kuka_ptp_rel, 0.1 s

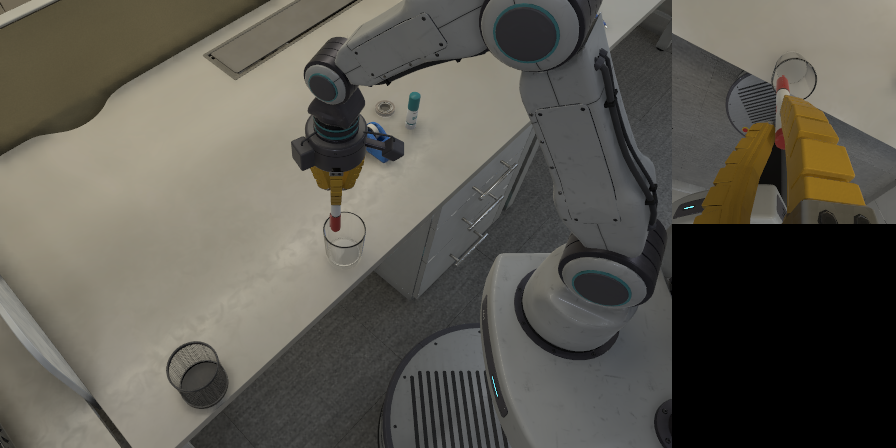R joints 30 26 109 45 -30, 401 -194 232, 0 0 -100, 0 -100 0, 14. Torso joints 505. Camera 404 344 940, 0 -56 -83, -100 1 0

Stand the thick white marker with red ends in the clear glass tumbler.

PTP_REL {A1 1.13, A2 -0.11, A3 0.67, A4 -0.57, A5 -1.13}
GRIP(10.2)
